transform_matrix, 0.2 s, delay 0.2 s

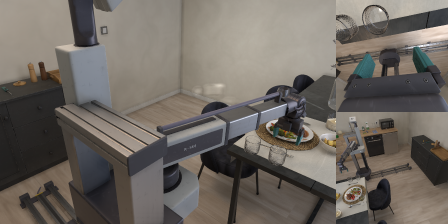R 719 -184 146, 0 0 -100, 0 -100 0, 94. Base. Camera -402 -483 786, 65 62 -44, 69 -72 0
matrix: 1.000 -0.001 -0.004 0.719 -0.001 -1.000 -0.003 -0.184 -0.004 0.003 -1.000 0.146; gripper: 0.094
base: 0.000 0.000 0.000

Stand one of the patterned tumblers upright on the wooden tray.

matrix: 1.000 0.000 0.000 0.770 0.000 -1.000 0.000 -0.149 0.000 0.000 -1.000 0.146
